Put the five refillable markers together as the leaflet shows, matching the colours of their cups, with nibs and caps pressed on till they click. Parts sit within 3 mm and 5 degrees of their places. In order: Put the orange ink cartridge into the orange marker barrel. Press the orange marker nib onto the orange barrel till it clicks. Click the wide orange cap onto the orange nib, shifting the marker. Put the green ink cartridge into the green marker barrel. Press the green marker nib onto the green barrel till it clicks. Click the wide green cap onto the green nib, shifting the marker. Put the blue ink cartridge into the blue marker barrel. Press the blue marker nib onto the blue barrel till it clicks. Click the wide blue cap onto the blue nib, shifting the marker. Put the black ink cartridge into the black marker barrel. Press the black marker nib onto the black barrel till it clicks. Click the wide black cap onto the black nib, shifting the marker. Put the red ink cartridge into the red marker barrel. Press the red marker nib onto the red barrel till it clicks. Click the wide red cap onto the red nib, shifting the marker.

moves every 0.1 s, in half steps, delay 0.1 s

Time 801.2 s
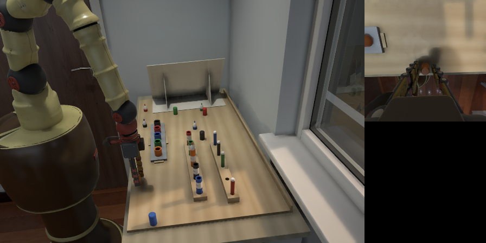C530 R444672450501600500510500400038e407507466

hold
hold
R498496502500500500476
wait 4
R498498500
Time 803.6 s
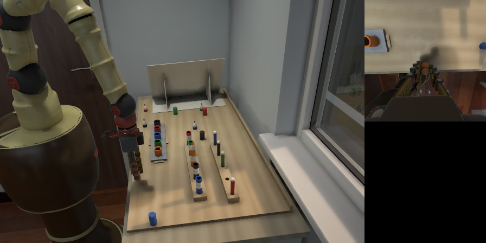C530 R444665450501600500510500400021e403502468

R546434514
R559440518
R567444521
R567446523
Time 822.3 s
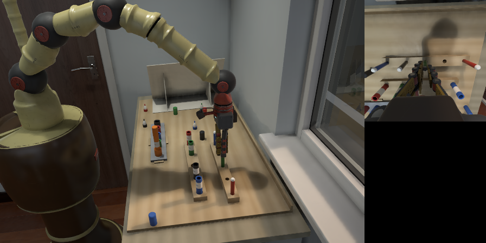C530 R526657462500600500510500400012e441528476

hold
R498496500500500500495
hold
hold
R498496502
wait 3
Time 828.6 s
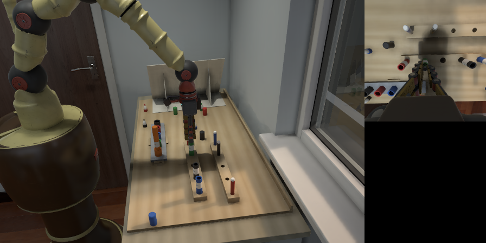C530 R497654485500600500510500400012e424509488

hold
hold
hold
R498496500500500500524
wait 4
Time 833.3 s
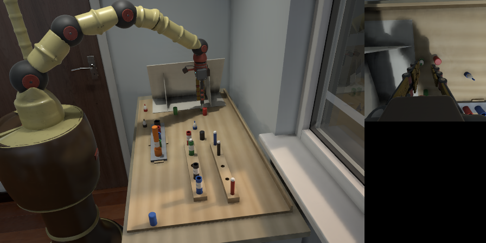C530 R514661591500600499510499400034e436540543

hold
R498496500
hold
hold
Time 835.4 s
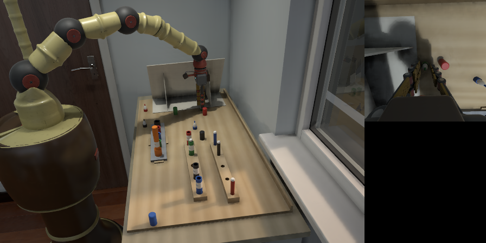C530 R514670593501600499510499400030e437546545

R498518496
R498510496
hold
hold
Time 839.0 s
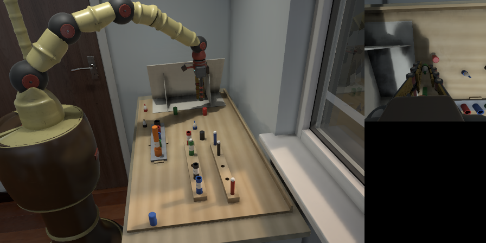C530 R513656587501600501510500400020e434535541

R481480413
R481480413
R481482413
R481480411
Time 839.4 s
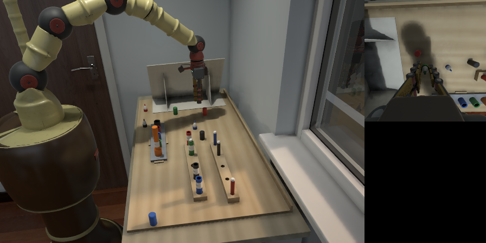C530 R509652569501600501510501400020e431525531

R479482411
R479480411
R481482411
R481482411
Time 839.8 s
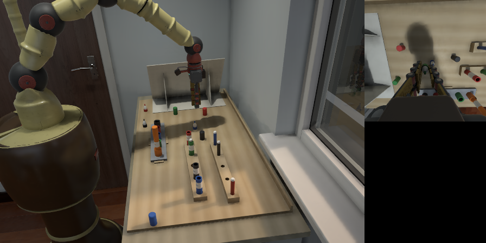C530 R506649551501600501510501400020e427516521

R481484413
R479484413
R479484411
R483484409
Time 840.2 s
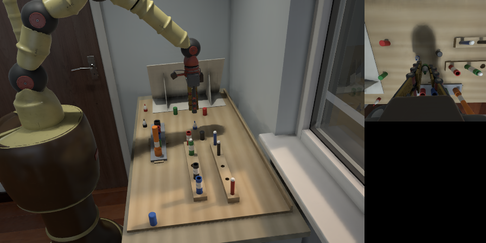C530 R502646533501600501510501400020e424510512

R485488409
R485492409
R487492409
R487492411
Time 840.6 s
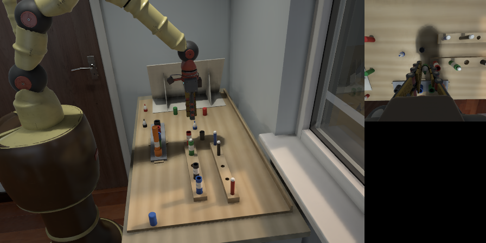C530 R499644514501600501510501400020e421506503

R487492409
R487494409
R491500418
R493506432
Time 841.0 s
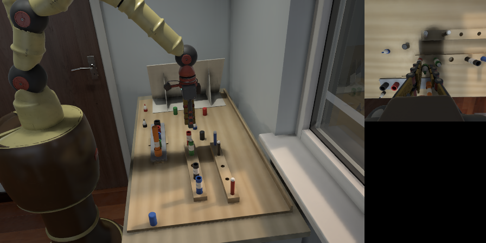C530 R497643495501600501510501400020e419504494

R496516452
R495522468
R497522480
R498514488
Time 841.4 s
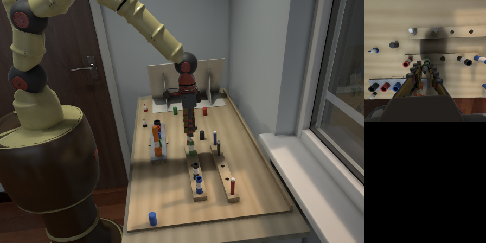C530 R497648486500600501510500400020e420506489

R498506494
hold
hold
hold
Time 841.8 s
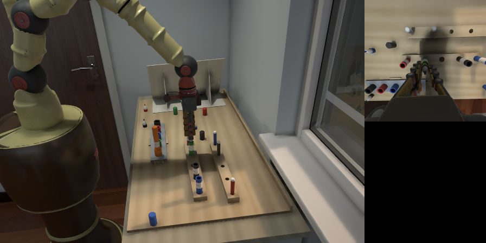C530 R497649485501600500510500400020e422507488

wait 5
R498496502
hold
R498498500
hold
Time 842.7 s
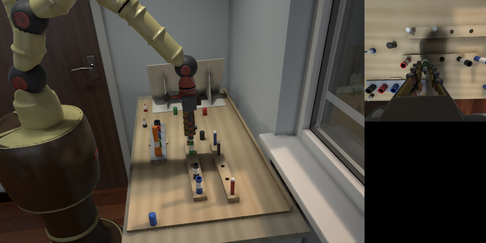C530 R497649485501600500510500400020e422507488

hold
R498498498
R498502498
R498506500
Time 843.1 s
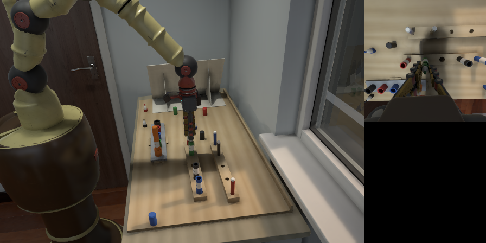C530 R497650485501600500510500400020e422507488

R498508500
R498506500
R498506498
hold
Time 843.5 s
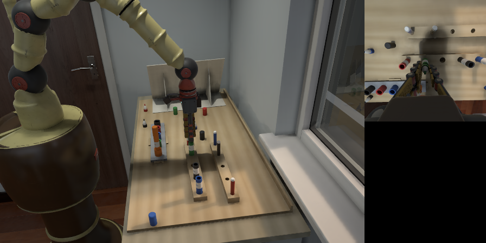C530 R497652485501600500510500400020e423508488

R498500500
hold
hold
hold
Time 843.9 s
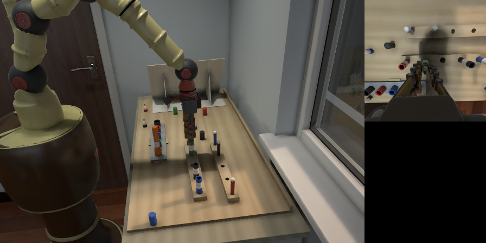C530 R497652485501600500510500400020e423508488

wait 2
R498498498
hold
R498500498
R498502500
R498504500
R498504500
R498506500
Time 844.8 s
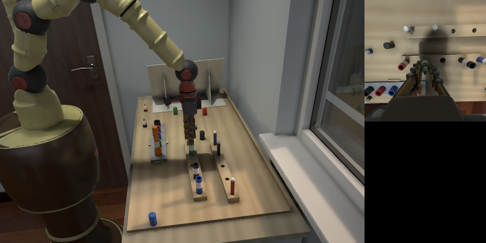C530 R497653485501600500510500400020e423509488

R498508500
R498510500
R496512500
hold
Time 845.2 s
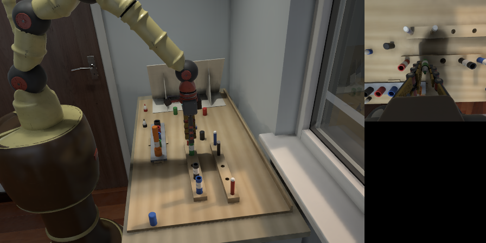C530 R497654485501600500510500400020e424509488

hold
hold
R494512498
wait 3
R494506500
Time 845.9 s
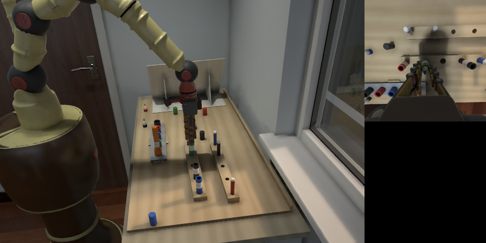C530 R497654485501600500510500400020e424510488

R494502500
R494498498
R494494498
R496490498
R498488500
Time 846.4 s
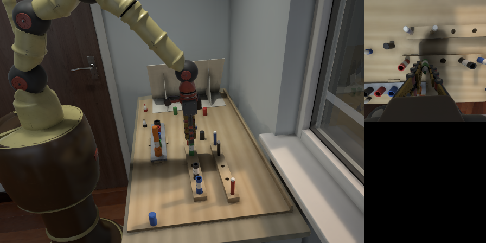C530 R497654485501600500510500400020e424509488

hold
hold
hold
hold
hold
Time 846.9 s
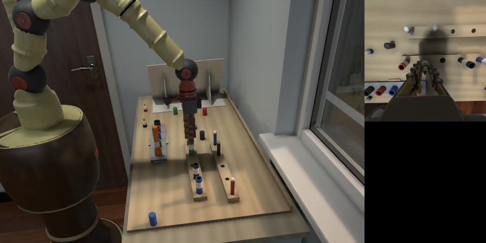C530 R497653485501600500510500400020e423509488

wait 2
R498498500
R498502500
R498504500
R498504500
hold
R498498498500500498518
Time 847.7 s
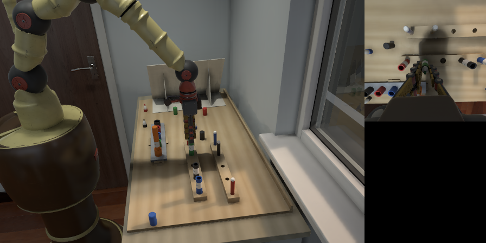C530 R497654485501600500510500400020e424509488

hold
hold
hold
hold
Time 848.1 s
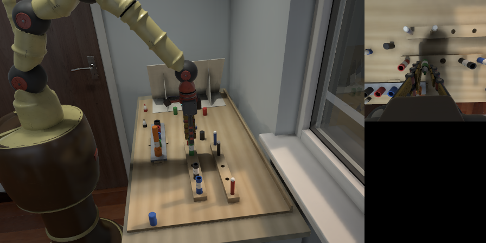C530 R497654485501600500510500400026e424509488

R496496500
hold
hold
hold
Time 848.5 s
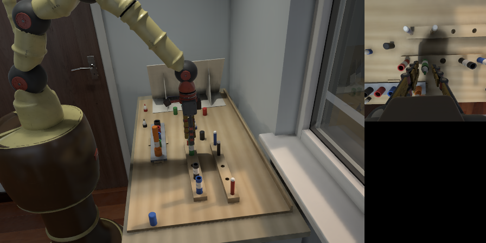C530 R497654485501600500510500400038e423509488

hold
R498492500
R498484500
R498474500
R496466500
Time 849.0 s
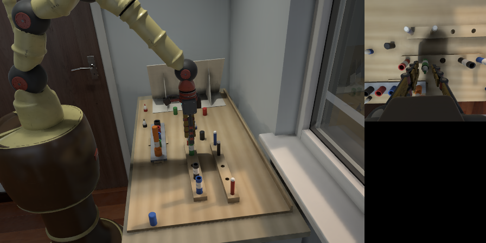C530 R497652485501600500510500400038e423508488

R498454498
R498444500
R495442514
R491448532
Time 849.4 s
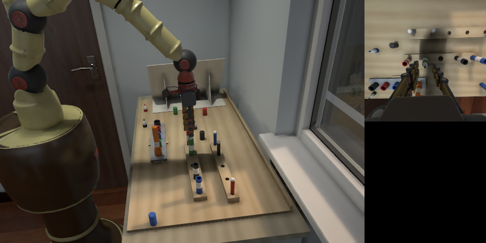C530 R497643485502600500510500400038e419504488

R484472555
R477496575
R473512585500500502500
R477512585
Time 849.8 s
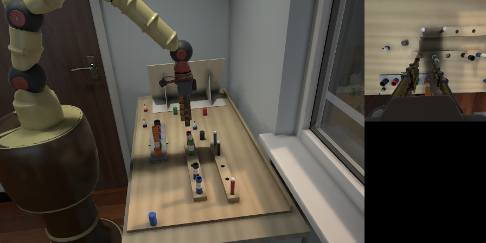C530 R493639498501600500510500400038e414500493

R475514583
R475516583
R477516583
R481516583
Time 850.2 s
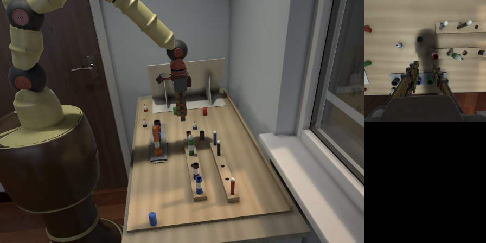C530 R488643518501600499510499400038e414501504

R483516583
R485518583
R485518583
R485518585
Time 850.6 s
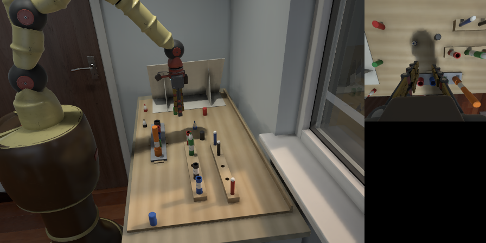C530 R485647534501600499509499400038e414503511

R485514585
R485514583
R487516584
R487516584
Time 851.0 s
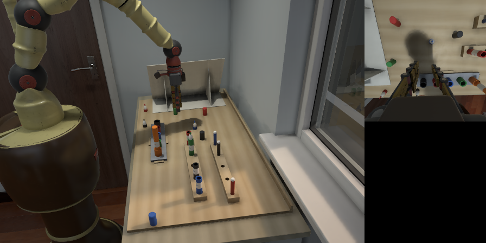C530 R482651552501600499509499400038e415506520

R485516585
R485516585
R483518583
R483520581
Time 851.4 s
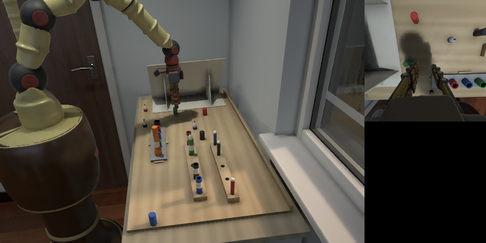C530 R480655571501600499509499400038e416511530

R485526572
R490532560
R493542536
R495546516
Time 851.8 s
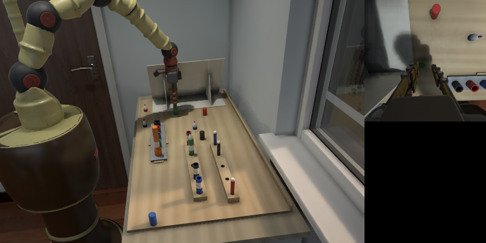C530 R477663586501600499509499400038e417520541

R496542504
R496532500
R498522498
R498512498
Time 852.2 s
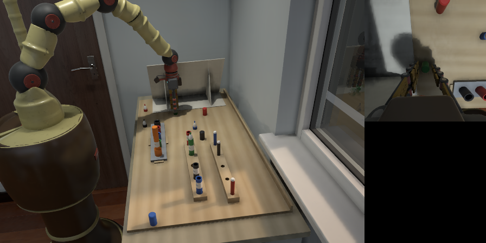C530 R477671587501600500510500400038e419524543

R500504498
hold
hold
hold
hold
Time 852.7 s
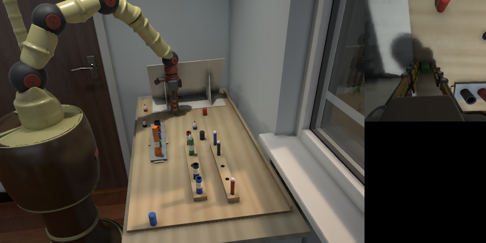C530 R477672587501600500510500400038e420525544

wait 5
R498496496
hold
hold
hold
R500496498500500500476
hold
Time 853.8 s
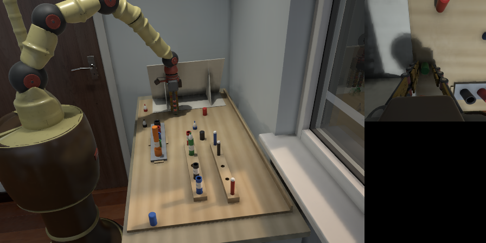C530 R477672587501600500510500400038e420525544

hold
hold
hold
hold
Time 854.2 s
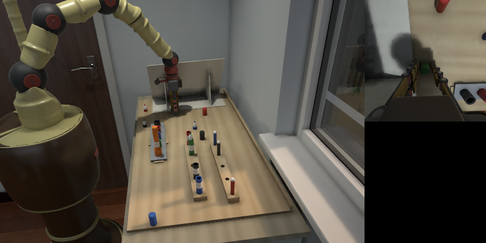C530 R477672587501600500510500400034e420525544

hold
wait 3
R498496498500500500490
hold
hold
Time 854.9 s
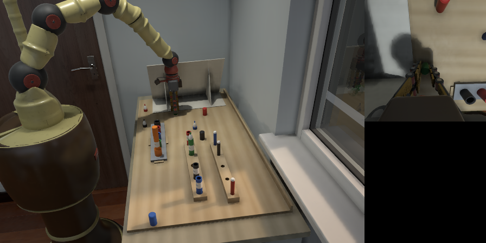C530 R477672587501600500510500400022e420525544

hold
hold
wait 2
R498488498
R498480498
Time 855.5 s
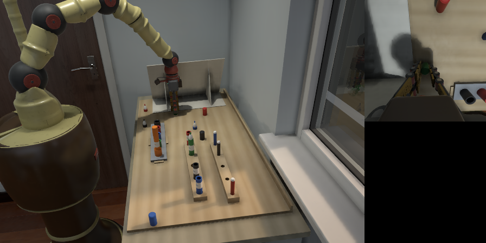C530 R477672587501600500510500400022e420526544

R500468498
R500458498
R500444494
R499438486
